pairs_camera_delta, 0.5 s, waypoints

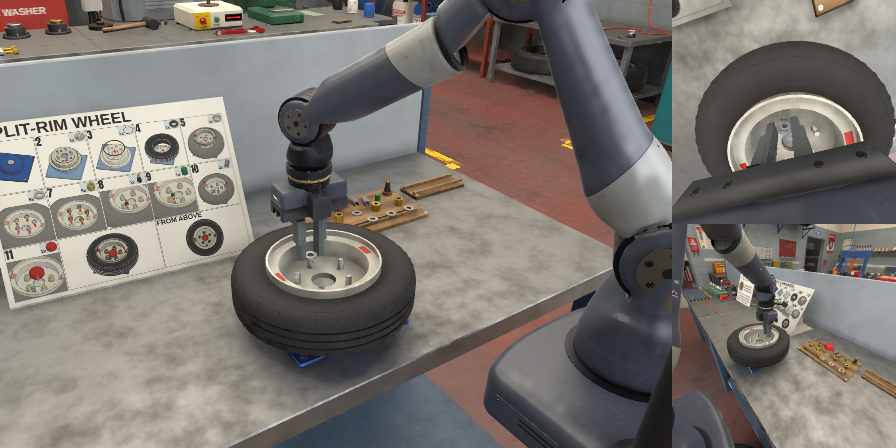R -42 41 918, -1 88 48, 88 -22 43, 21. Base. Camera 573, 2 -88 -48

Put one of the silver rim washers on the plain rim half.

position x=-1 y=+18 z=+9 rotation rx=+0.0 ry=+0.0 rz=+0.1 grip=-21
